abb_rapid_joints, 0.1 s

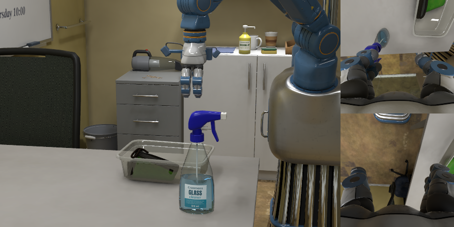R joints -33 49 -2 95 -21 49 -43, 441 75 243, 0 0 -100, 0 100 0, 115, tips 0 -72 116, 15 70 117, -15 70 117. L joints 36 27 -16 72 -6 66 42, 368 602 321, 0 0 -100, 0 -100 0, 66, tips 0 45 116, 15 -44 117, -15 -44 117. Torso joints 224. Camera 165 2056 608, 18 -95 -24, -98 -18 -1
T_ROB_R: MoveAbsJ [-32.8,48.7,-1.7,95.5,-21.1,48.5,-42.5], vmax, fine, tool0;
T_ROB_R: g_MoveTo 114.6;
T_ROB_R: Set_thumb [0.0,-71.6,115.8];
T_ROB_R: Set_index [15.3,70.4,117.4];
T_ROB_R: Set_middle [-15.3,70.4,117.4];
T_ROB_L: MoveAbsJ [36.4,27.4,-15.9,71.9,-6.0,66.4,42.1], vmax, fine, tool0;
T_ROB_L: g_MoveTo 66.2;
T_ROB_L: Set_thumb [0.0,45.2,116.0];
T_ROB_L: Set_index [15.2,-43.6,117.3];
T_ROB_L: Set_middle [-15.2,-43.6,117.3];
Set_torso [223.9];

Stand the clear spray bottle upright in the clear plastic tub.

T_ROB_R: MoveAbsJ [-32.8,48.8,-1.7,95.5,-21.1,48.6,-42.6], vmax, fine, tool0;
T_ROB_L: MoveAbsJ [41.7,32.7,-15.7,60.7,-3.5,71.3,36.8], vmax, fine, tool0;
T_ROB_L: g_MoveTo 55.1;
T_ROB_L: Set_thumb [0.0,37.1,115.0];
T_ROB_L: Set_index [15.2,-37.6,116.3];
T_ROB_L: Set_middle [-15.2,-37.6,116.3];
